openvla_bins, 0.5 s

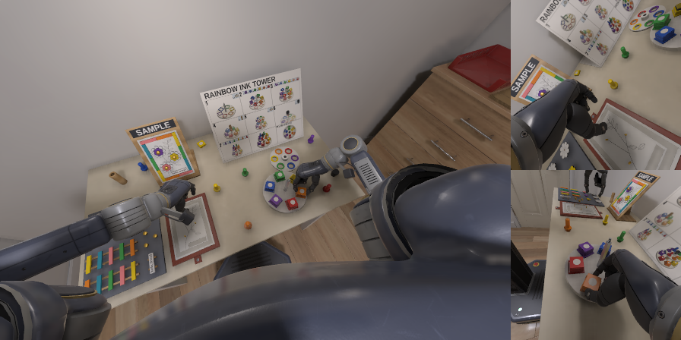R 181 79 671, -12 79 60, -98 -18 4, 18, tips 17 22 124, 15 65 125, 7 45 63, -10 43 56, -22 42 51. L -222 105 575, 0 50 87, -17 85 -49, 30, tips 15 -15 124, 15 -78 126, 6 -43 74, -10 -40 66, -21 -39 60. Base. Head -15 60. Camera 661, 0 -50 -87

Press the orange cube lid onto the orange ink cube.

128 127 126 128 128 128 60 129 114 130 127 140 130 128 128 129 128 127 129 128 129 129 102 99 115 128 130 121 79 128 128 128 128 128 128 128 128 128 128 128 128 128 128 128 128 128 128 128 128
